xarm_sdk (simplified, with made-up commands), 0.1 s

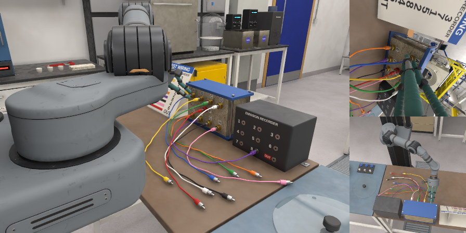R 653 485 150, 77 1 -64, 31 87 38, 18. Base. Camera -1 -369 473, 53 76 -37, 82 -57 0
arm.set_servo_cartesian([653.0, 485.3, 150.1, 149.0, 41.7, 138.4])
arm.set_gripper_position(121)
base.move(0.0, 0.0, 0.0)

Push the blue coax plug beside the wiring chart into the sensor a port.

arm.set_servo_cartesian([652.4, 485.0, 150.3, 149.1, 41.7, 138.4])
arm.set_gripper_position(189)
base.move(0.0, -0.1, 0.0)
